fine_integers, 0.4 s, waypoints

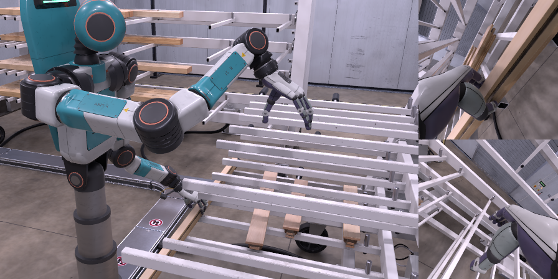R 624 14 666, 0 0 -100, 100 0 0, 93, tips 15 -10 122, 21 103 119, 4 105 123, -13 105 119, -28 101 98. L 200 516 29, 19 29 -94, -98 13 -16, 25, tips 16 -29 122, 21 -69 122, 4 -68 122, -13 -67 119, -27 -70 108. Camera 745 -1036 1008, -28 89 -36, 95 31 1
62425,1401,66575,-22202,-22219,12,9310,1482,-972,12204,2128,10338,11907,393,10505,12291,-1256,10535,11947,-2838,10149,9843,19970,51567,2915,-18715,20735,1254,2491,1637,-2852,12166,2093,-6883,12243,403,-6803,12238,-1298,-6723,11930,-2743,-7006,10769

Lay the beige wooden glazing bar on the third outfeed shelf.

62435,1402,66593,-22201,-22226,1,9310,1481,-970,12204,2128,10337,11907,393,10504,12291,-1256,10535,11947,-2838,10148,9843,20052,51535,3405,-18763,20706,1123,1016,2150,-6932,9846,2063,-4802,11648,489,-5352,11669,-1244,-6104,11784,-2731,-6839,10769
